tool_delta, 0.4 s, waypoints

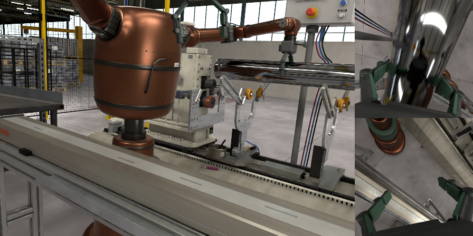R 75 -62 951, 17 98 10, 92 -19 34, 138. L 602 50 1670, 0 100 0, -61 0 -79, 126. Camera 1115, 1 19 98, 100 -6 0

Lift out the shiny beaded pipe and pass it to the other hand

R484510506484507551500 L509643443469509479478
